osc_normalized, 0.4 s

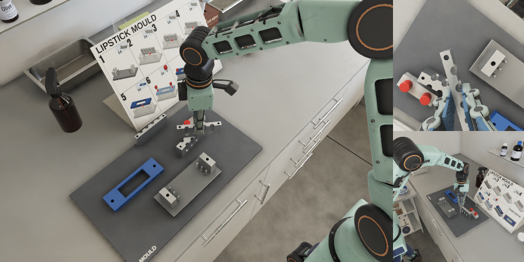R 528 35 1038, 0 0 -100, -82 57 0, 12. Base. Camera 118 411 1785, 43 -39 -81, -67 -75 0

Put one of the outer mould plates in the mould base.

[-0.118, 0.221, 0.003, 0.001, 0.004, 0.381, 1.00, 0.000, 0.000, 0.000]
